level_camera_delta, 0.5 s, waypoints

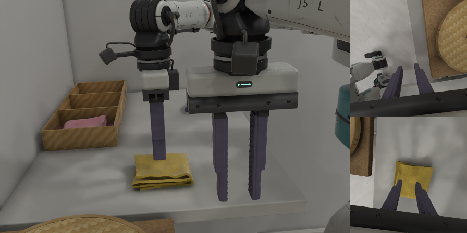R -46 308 672, 0 100 -3, -8 3 100, 36. L 73 262 433, 0 100 0, -100 0 -3, 32. Base. Camera 373, -2 34 94, 100 5 0

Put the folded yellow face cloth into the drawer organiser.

R502494557487500499510 L500500501500500500500 B500500500
